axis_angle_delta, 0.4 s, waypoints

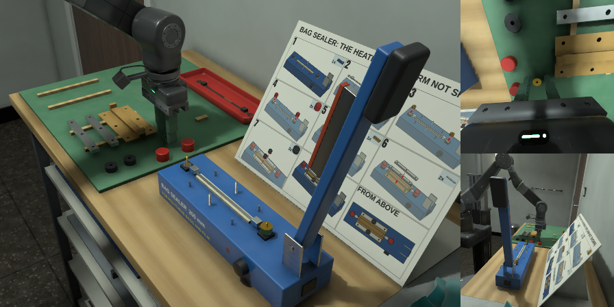R -5 562 30, 0 -1 -100, -100 -7 0, 29. Base. Camera 816 198 571, -70 45 -55, 53 85 1

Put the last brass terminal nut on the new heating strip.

position: 0.1 0.3 -0.2; rotation: 0.48 0.88 0.00 0.4
